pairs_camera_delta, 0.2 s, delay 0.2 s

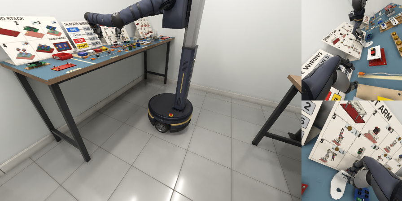R -376 -741 1471, -1 83 56, -77 -36 52, 4, tips 15 36 125, 24 55 126, 6 56 126, -10 40 66, -21 39 60. L -484 -607 1209, -3 66 75, 6 75 -66, 33, tips 15 -23 124, 24 -71 126, 6 -71 125, -10 -41 66, -22 -39 60. Base. Camera 1127, 2 -83 -55

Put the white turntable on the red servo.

R: position x=+0 y=-14 z=-12 rotation rx=-0.2 ry=-0.3 rz=+0.0 grip=-4 thumb thumb_x=+2 thumb_y=+20 thumb_z=-8 index index_x=-2 index_y=-10 index_z=-4 middle middle_x=+0 middle_y=-7 middle_z=-4 ring ring_x=+0 ring_y=+0 ring_z=-3 little little_x=+0 little_y=+0 little_z=-3 | L: position x=+0 y=+0 z=+0 grip=-1 thumb thumb_x=+0 thumb_y=+0 thumb_z=+0 index index_x=+0 index_y=+0 index_z=+0 middle middle_x=+0 middle_y=+1 middle_z=+0 little little_x=+0 little_y=+0 little_z=+0 | base forward=+0 left=+0 turn_left=+0.0
